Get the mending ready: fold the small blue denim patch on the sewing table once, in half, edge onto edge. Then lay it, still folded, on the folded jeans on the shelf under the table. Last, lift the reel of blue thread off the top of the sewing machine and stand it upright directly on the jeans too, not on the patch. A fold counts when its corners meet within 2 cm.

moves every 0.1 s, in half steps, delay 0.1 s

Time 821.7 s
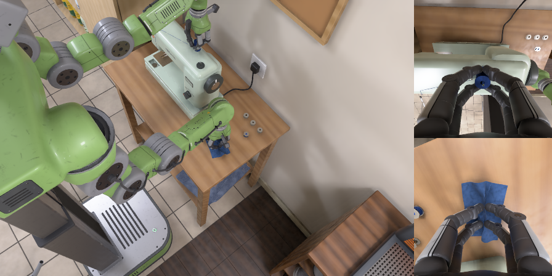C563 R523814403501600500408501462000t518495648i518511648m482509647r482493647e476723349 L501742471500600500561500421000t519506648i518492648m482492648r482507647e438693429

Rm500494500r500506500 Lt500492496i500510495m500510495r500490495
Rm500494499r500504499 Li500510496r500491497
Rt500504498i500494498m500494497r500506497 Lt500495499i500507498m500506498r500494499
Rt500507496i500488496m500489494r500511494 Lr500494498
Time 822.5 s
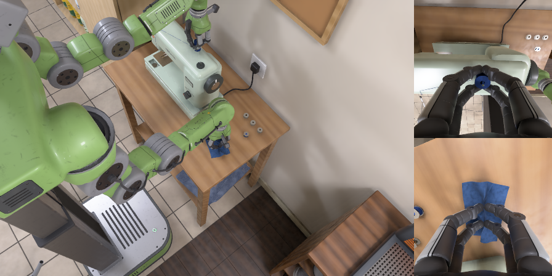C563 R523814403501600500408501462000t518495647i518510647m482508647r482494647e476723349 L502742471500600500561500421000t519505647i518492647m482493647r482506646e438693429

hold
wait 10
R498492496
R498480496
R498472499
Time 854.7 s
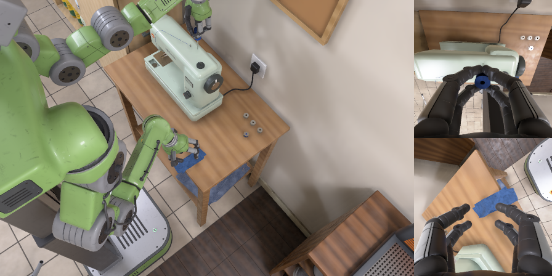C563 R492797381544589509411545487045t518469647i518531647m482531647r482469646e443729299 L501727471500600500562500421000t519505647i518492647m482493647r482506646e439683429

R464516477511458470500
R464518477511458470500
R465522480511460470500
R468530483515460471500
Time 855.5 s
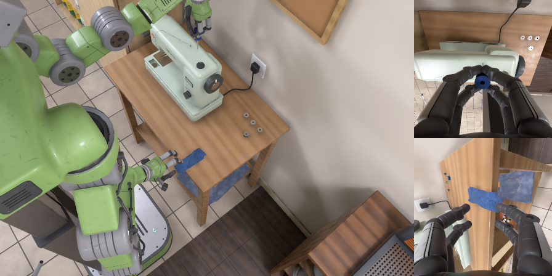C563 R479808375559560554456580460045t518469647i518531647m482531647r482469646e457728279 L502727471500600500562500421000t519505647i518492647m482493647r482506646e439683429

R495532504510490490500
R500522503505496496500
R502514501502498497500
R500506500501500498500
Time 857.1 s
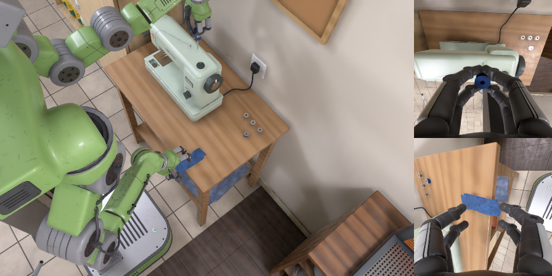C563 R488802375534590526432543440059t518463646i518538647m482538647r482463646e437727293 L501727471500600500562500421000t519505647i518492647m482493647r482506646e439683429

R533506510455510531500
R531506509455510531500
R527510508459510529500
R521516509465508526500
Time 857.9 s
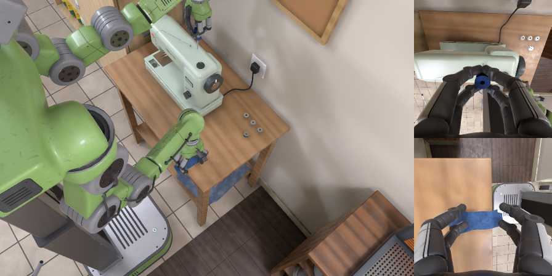C563 R497809377499598479420486441059t518463646i518538647m482538647r482463646e456728328 L502727471500600500562500421000t519505647i518492647m482493647r482506646e439683429

R498514499
R503506502500500500500
R509504507
R516500512
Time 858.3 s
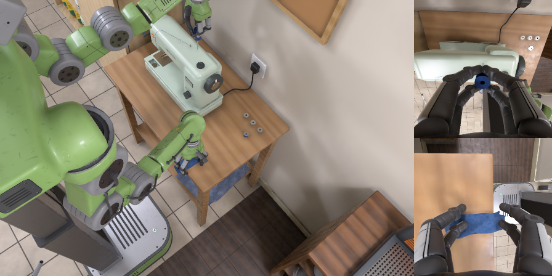C563 R497812377498598479420486441059t518463646i518538647m482538647r482463646e457729330 L501727471500600500562500421000t519505647i518492647m482493647r482506646e439683429

R517500513r500498501
R519500515
R514496508
R508490503501500498500r500496501
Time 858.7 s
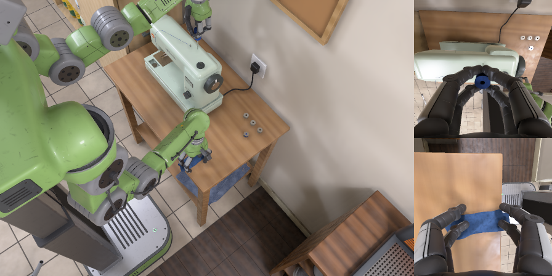C563 R501812381499598479420486441059t518463646i518538647m482538647r482464646e460728333 L502727471500600500562500421000t519505647i518492647m482493647r482506646e439683429

R502478497505496494500
R502470491507492491500r500499500
R504476485510486487500r500501500
R508484483511482486500
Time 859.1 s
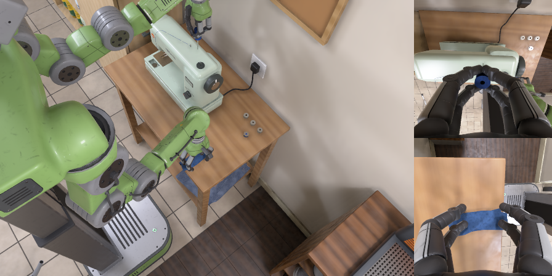C563 R503808380504599483422493437059t518463646i518538647m482538647r482461647e456728327 L502727471500600500562500421000t519505647i518492647m482493647r482506646e439683429

R505492486509488489500
R502498494504496495500
R500500500
hold
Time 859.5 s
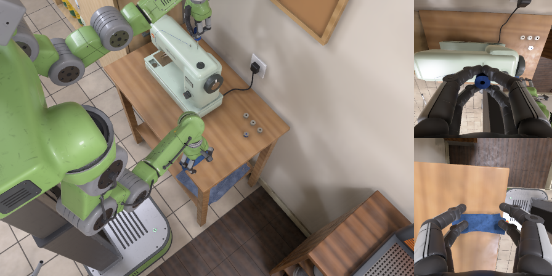C563 R504806378511599489427500432059t518463646i518538647m482538647r482462647e453729324 L501727471500600500562500421000t519505647i518492647m482493647r482506646e439683429

hold
hold
R499504494501494498500
R502512494501488498500
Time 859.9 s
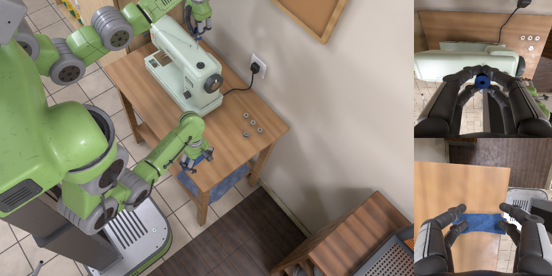C563 R504806378511599489427500431059t518463646i518538647m482538647r482462647e453729323 L502727471500600500562500421000t519505647i518492647m482493647r482506646e439683429

R502518494501484498500
R502518494501484498500
R501516496501490498500
R500514497503496500500
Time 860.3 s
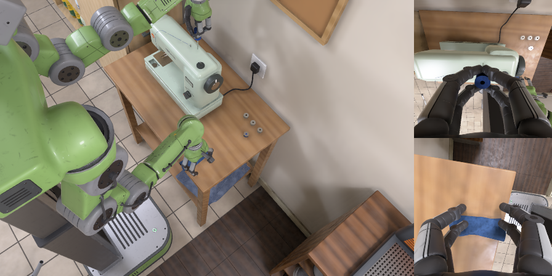C563 R505810377513599491435501424059t518463646i518538647m482538647r482462647e452730322 L502727471500600500562500421000t519505647i518492647m482493647r482506646e439683429

R498512499
R498510499
R498508499
R498506499
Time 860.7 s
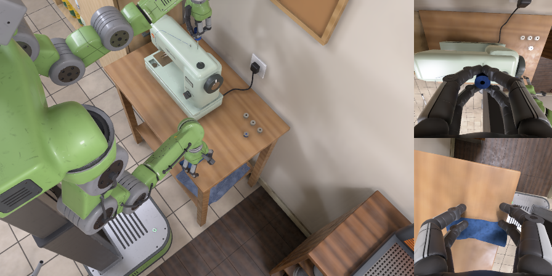C563 R505813377513599492436502423059t518463646i518538647m482538647r482462647e452730322 L502727471500600500562500421000t519505647i518492647m482493647r482506646e439683429

R498504499
hold
hold
R497504500501500498500
R497504500502500497500r500500499
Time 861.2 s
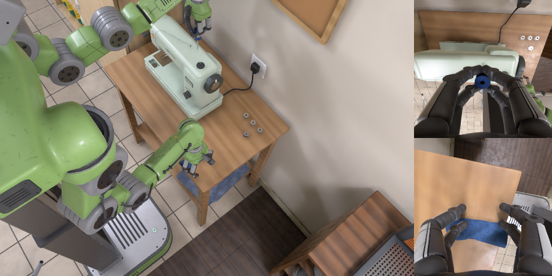C563 R505813377513599492436502423059t518463646i518538647m482538646r482462647e452730323 L501727471500600500562500421000t519505647i518492647m482493647r482506646e439683429

R497504500502500497500
hold
hold
R498504499t500497500i500503500m500501501r500497500
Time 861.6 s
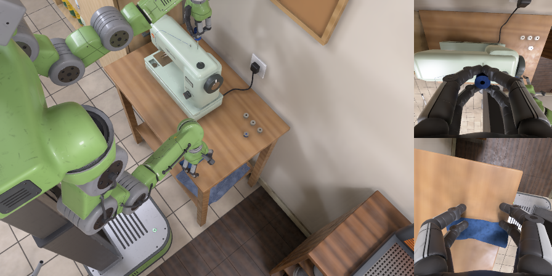C563 R505813378514599493436503423059t518463646i518538647m482539646r482463646e452730322 L501727471500600500562500421000t519505647i518492647m482493647r482506646e439683429

R499504502t500493500i500507500m500506501r500493501
R500504503t500493500m500507501
R502504504m500507501r500495500
R500504503m500506500
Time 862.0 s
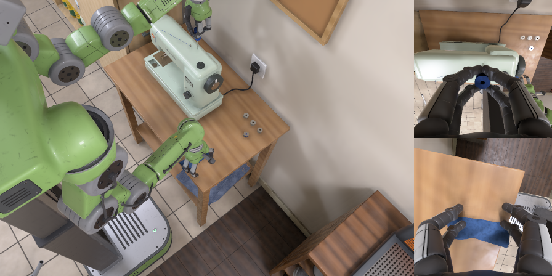C563 R506813379514599493436503423072t518456647i518544647m482544647r482456647e453730323 L502727471500600500562500421000t519505647i518492647m482493647r482506646e439683429

R500504500
R498504499501500498500m500503500
hold
R495498496
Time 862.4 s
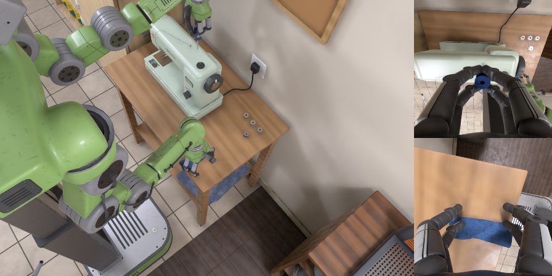C563 R506813379514599493436504423073t518455647i518544647m482547646r482455646e453730324 L501727471500600500562500421000t519505647i518492647m482493647r482506646e439683429

R495490496m500501501
R498478499m500500501
R496472505m500498500
R485472519504504505500m500497500
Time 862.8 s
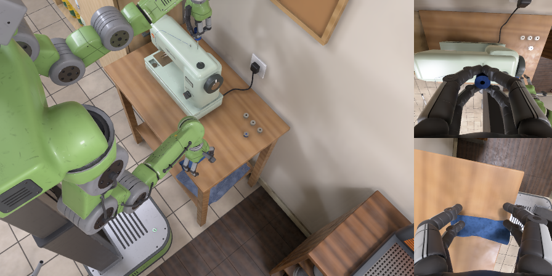C563 R506809379515599493436504423073t518455647i518544647m482547647r482455646e452730322 L502727471500600500562500421000t519505647i518492647m482493647r482506646e439683429

R473478532504508511500
R467478543507512513500
R464482546507512513500
R467482543507510513500
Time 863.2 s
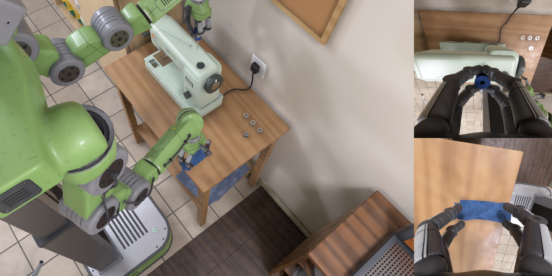C563 R499805388506600497430502428073t518455647i518544647m482545647r482455646e454729326 L502727471500600500562500421000t519505647i518492647m482493647r482506646e439683429

R471486534506508512500
R484490518
hold
R498500499502500501500
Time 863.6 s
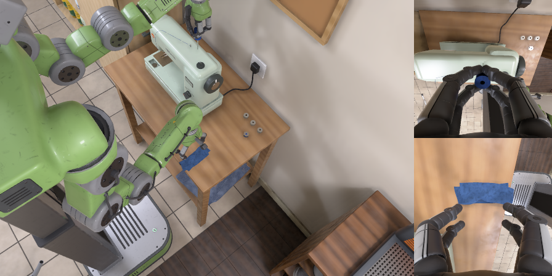C563 R495803393501600499428500431073t518455647i518544647m482545647r482455646e455728328 L502727471500600500562500421000t519505647i518492647m482493647r482506646e439683429

hold
hold
R506502489498498496500t500503500i500497500m500498500r500503500
R513506477496496495500t500505500i500495500m500496500r500505500
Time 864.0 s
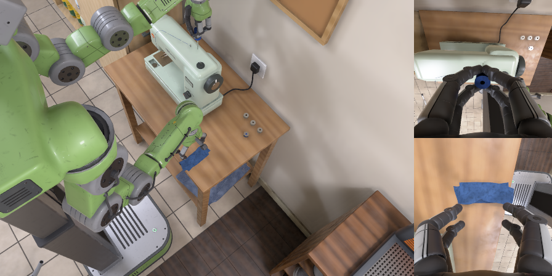C563 R496804392501600499428500430072t518456647i518544647m482545647r482455646e455728328 L502727471500600500562500421000t519505647i518492647m482493647r482506646e439683429

R518510464493494492500t500505500m500496500r500505500
R524512456493494489500t500505500i500495500m500496500r500505500
R527514452491492488500t500501500i500499500m500500499r500501500
R526516454490492490500t500509499i500487498m500487498r500513498
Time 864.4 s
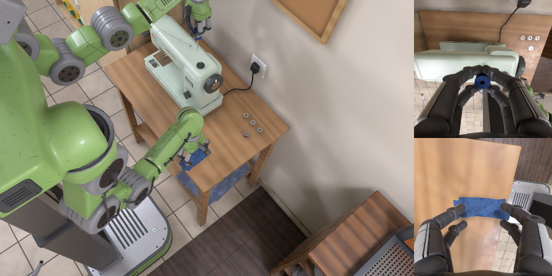C563 R501806383508600494432501427061t518461647i518539647m482541647r482461646e453729324 L501727471500600500562500421000t519505647i518492647m482493647r482506646e439683429

R521516463492494491500t500501500i500499500m500498500r500501500
R515518474495496494500t500506499i500491499m500491499r500509499
R507520485498498496500t500497501i500505501m500503501r500495501
R501520496
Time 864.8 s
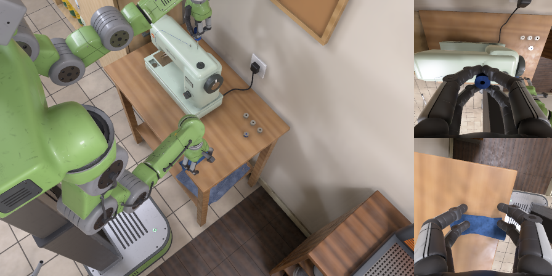C563 R505810377512599491434501425050t518466646i518532646m482534646r482467646e452730323 L502727471500600500562500421000t519505647i518492647m482493647r482506646e439683429

R498516499r500495501
R497510500t500498500
R498508499
R498506499
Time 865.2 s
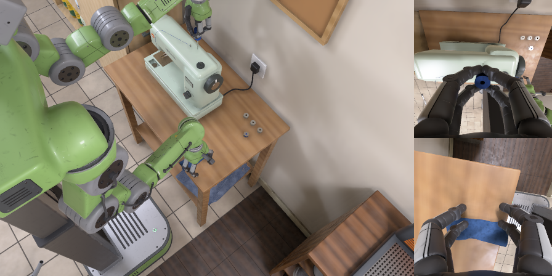C563 R505813378513599491434501425059t518462647i518537647m482538647r482462647e453731323 L502727471500600500562500421000t519505647i518492647m482493647r482506646e439683429

hold
hold
hold
R500504500t500495500i500506500m500506500r500494500
Rt500493500i500507500m500509500r500491500
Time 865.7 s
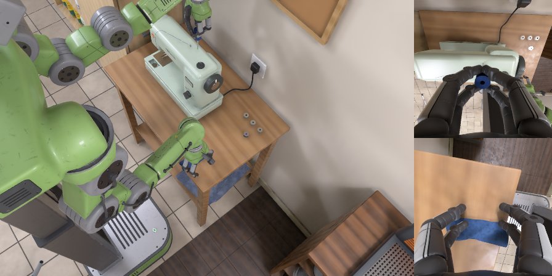C563 R505813378512599491434501425060t518462647i518538647m482538646r482462647e453731324 L501727471500600500562500421000t519505647i518492647m482493647r482506646e439683429

R502504501m500509500r500490500
R502504501m500509500r500491499
R502504501m500508501
R500504500m500508501
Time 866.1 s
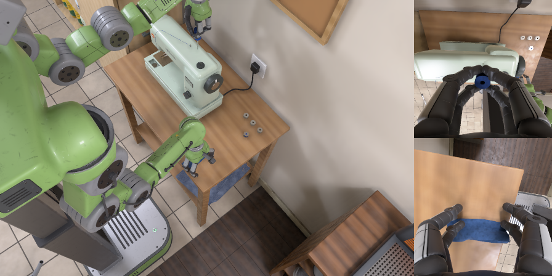C563 R506813379512599491434501425072t518455647i518544647m482544646r482453646e454731324 L501727471500600500562500421000t519505647i518492647m482493647r482506646e439683429

Rr500501500
R498504496r500504501
hold
hold
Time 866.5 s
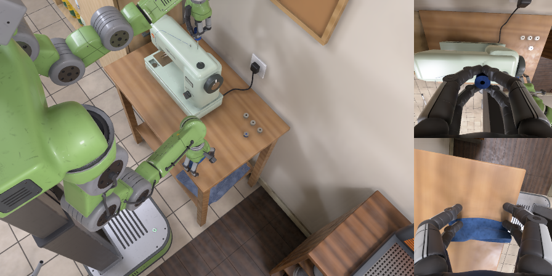C563 R506813379512599491434501425073t518455647i518544647m482546646r482453646e454730325 L501727471500600500562500421000t519505647i518492647m482493647r482506646e439683429

Rm500503501
Rr500501500
R496502495
R496496495m500502500
R497486498
R497474500m500499500
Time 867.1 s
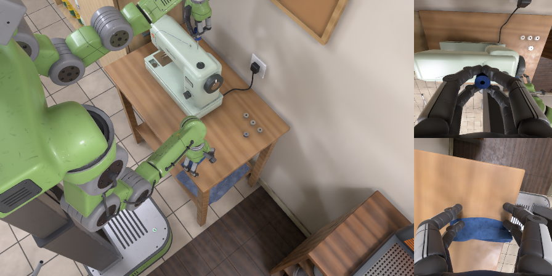C563 R506813379512599491434501425073t518455647i518544647m482548647r482455647e454730324 L502727471500600500562500421000t519505647i518492647m482493647r482506646e439683429

R495468506502500501500m500497500
R484474521504500505500
R475478536507500511500
R470482545509502512500
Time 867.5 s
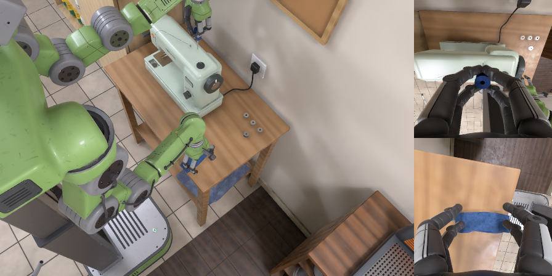C563 R504807382510599493434501425073t518455647i518544647m482546647r482455647e454729325 L501727471500600500562500421000t519505647i518492647m482493647r482506646e439683429

R470486545509502512500
R472488539509502512500
R478490531508502509500
R487494517
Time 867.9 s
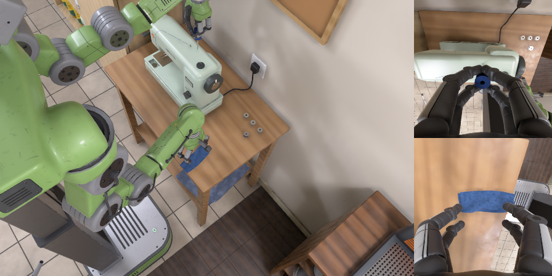C563 R498804391502600499433500426073t518455647i518544647m482546647r482455647e455729328 L502727471500600500562500421000t519505647i518492647m482493647r482506646e439683429

hold
Re505490506
hold
hold
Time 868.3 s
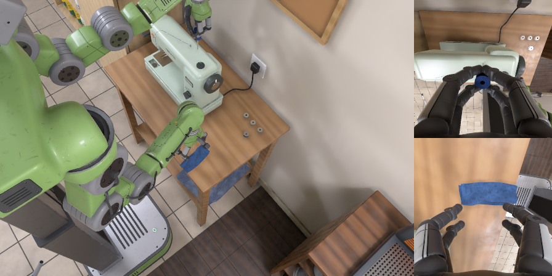C563 R497804393501600500433500426073t518455647i518544647m482546647r482455647e455728328 L501727471500600500562500421000t519505647i518492647m482493647r482506646e439683429

R489502481505502496500t500502500i500498500m500498500r500503500
R477506464510504490500t500505500i500495500m500492500r500505500
R468512447517504485500m500490500
R463514441519504482500t500505500i500495500m500495500r500505500
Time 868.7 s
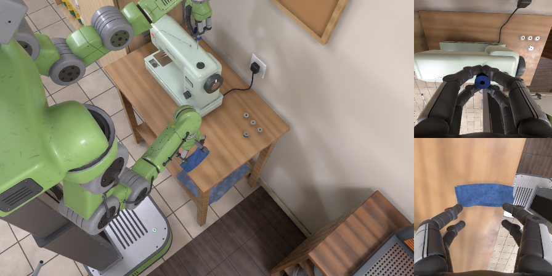C563 R494805389505600505432507427067t518458647i518542647m482542647r482458647e449729318 L502727471500600500562500421000t519505647i518492647m482493647r482506646e439683429

R464520442520506480500t500505500i500495500m500496500r500505500
R470524454519506482500r500505500
R482532471518502484500t500509499i500487498m500485498r500513498
R493538487514500485500t500501500i500499500m500499500r500502500
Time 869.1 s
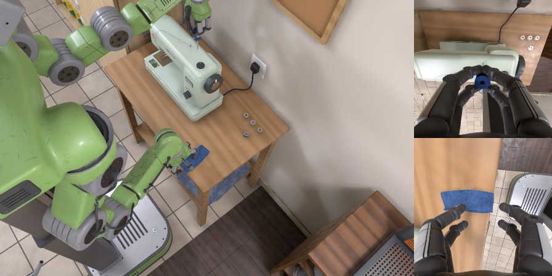C563 R488809378519596518431526432057t518464647i518536647m482536647r482463647e439729300 L501727471500600500562500421000t519505647i518492647m482493647r482506646e439683429

R495534496509500492500i500501500
R497526498505500496500
R498516499t500499500m500503500
R497510498
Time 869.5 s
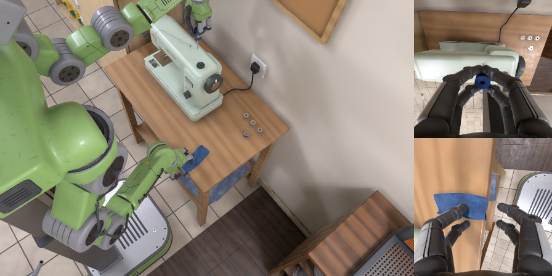C563 R487816377524594524433534434054t518465647i518535647m482535647r482465647e438730298 L502727471500600500562500421000t519505647i518492647m482493647r482506646e439683429

R492506491
R485502486
R481500482
R482498481501500498500
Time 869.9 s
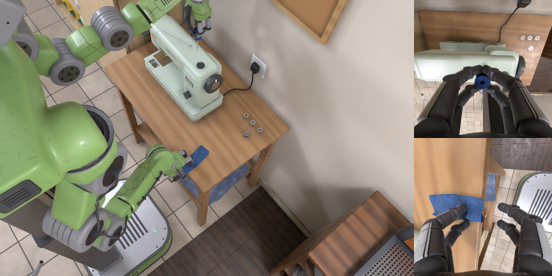C563 R485817375524594524433534434054t518465647i518535647m482535647r482465647e437730296 L501727471500600500562500421000t519505647i518492647m482493647r482506646e439683429

R488492486505500494500
R493488492510500490500
R492486497519500482500
R491490495525500474500
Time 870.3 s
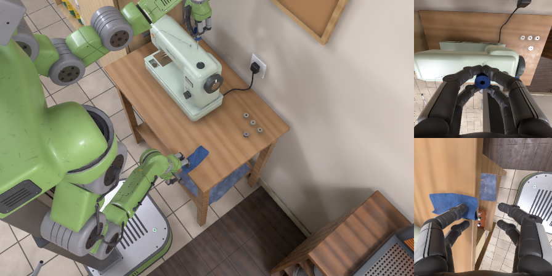C563 R484815373529591529435541436054t518465647i518535647m482536647r482465647e436728288 L502727471500600500562500421000t519505647i518492647m482493647r482506646e439683429

R489498494529500469500
R489508494533500467500
R488512496533500467500
R487512497532500469500
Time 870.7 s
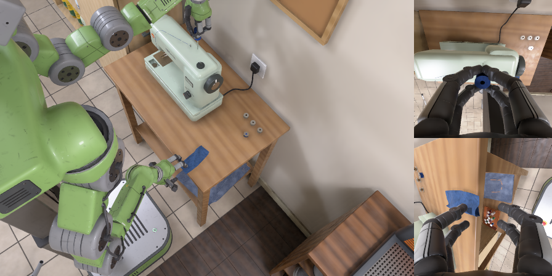C563 R482815372548574547448567448055t518465647i518535647m482536647r482465647e444728278 L501727471500600500562500421000t519505647i518492647m482493647r482506646e439683429

R490508500529500472500
R493504502526500477500
R496500502515500487500
hold
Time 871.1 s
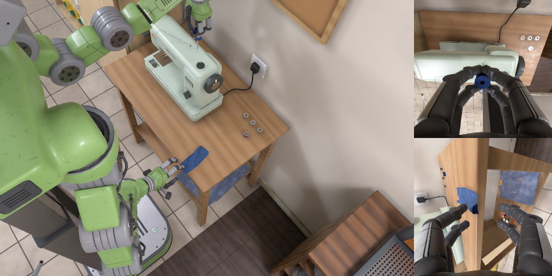C563 R481817373560554559462584462055t518465647i518535647m482536647r482465647e456731281 L502727471500600500562500421000t519505647i518492647m482493647r482506646e439683429

hold
hold
R505498504495500504500
R514496511491500508500
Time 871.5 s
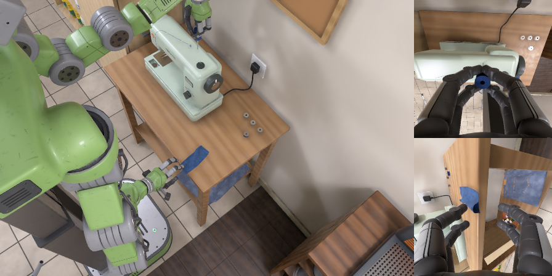C563 R481817373560553559462585462055t518465647i518535647m482536647r482465647e455731280 L501727471500600500562500421000t519505647i518492647m482493647r482506646e439683429

R521494516489500511500
R524494518487500513500
R521500516487500513500
R516506512489500511500
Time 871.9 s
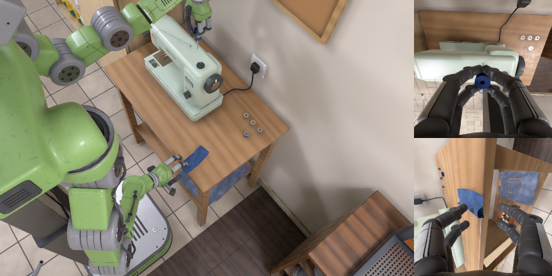C563 R486816376555563554455577455055t518465647i518535647m482536647r482465647e442730282 L502727471500600500562500421000t519505647i518492647m482493647r482506646e439683429

R509510507
R505514504498500503500
R499516502
R498514499
